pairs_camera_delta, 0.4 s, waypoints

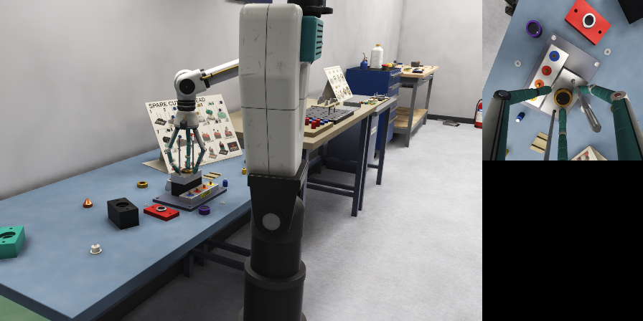R -184 29 1444, -3 96 29, -87 -17 46, 48, tips 0 -31 199, 26 15 199, -26 15 199. Base. Camera 548, 3 -96 -29

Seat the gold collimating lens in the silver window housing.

position x=+1 y=-34 z=-10 rotation rx=+0.2 ry=-0.2 rz=-0.5 grip=+3 thumb thumb_x=+0 thumb_y=+1 thumb_z=+0 index index_x=+2 index_y=+1 index_z=+0 middle middle_x=-1 middle_y=+1 middle_z=+0 | base forward=+0 left=+0 turn_left=+0.0
